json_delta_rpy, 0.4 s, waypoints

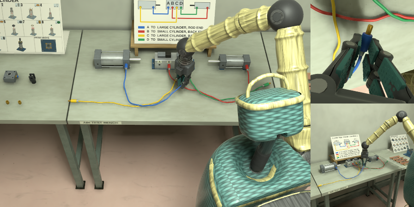R 707 -26 96, -1 0 -100, -86 -52 1, 14. Base. Camera -388 500 1476, 58 -20 -79, -32 -95 1

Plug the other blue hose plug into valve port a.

{"arm": {"position": {"x": 79.1, "y": 47.4, "z": 0.0}, "rotation": {"roll": 0.2, "pitch": -0.3, "yaw": 29.9}, "grip": 0.00}, "base": {"forward": 0.1, "left": 0.0, "turn_left": 0.0}}
